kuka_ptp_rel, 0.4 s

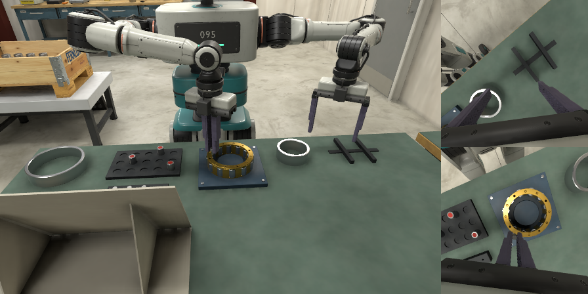R joints 103 12 -101 98 -78 80 -68, 402 6 964, 0 0 -100, 47 88 0, 12. L joints 116 91 -115 128 91 -91 9, 316 384 952, 0 0 -100, 47 88 0, 122. Torso joints 380. Base. Camera 1078 24 1405, -84 1 -55, 2 100 -2

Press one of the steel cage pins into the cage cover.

R: PTP_REL {A1 0.34, A2 -12.27, A3 1.49, A4 -5.39, A5 1.44, A6 -0.18, A7 6.85}
R: GRIP(0.0)
L: PTP_REL {A1 -0.23, A2 0.02, A3 -0.23, A4 0.04, A5 -0.30, A6 0.36, A7 0.01}
SET_torso({t1 2.2})
